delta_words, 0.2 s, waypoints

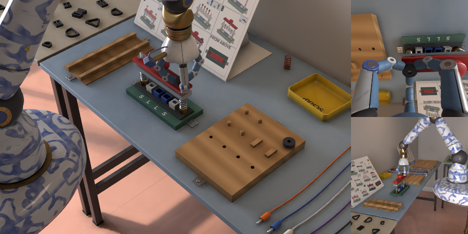R -24 875 1081, 0 100 1, -15 -1 99, 22, tips 0 -18 131, 17 8 131, -17 10 131. Base. Camera 988, -3 67 74, 100 5 0

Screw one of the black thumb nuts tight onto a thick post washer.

R right 1 up 2 away 1 cw 26 close 15t500511493i481494487m517488487 B500500500
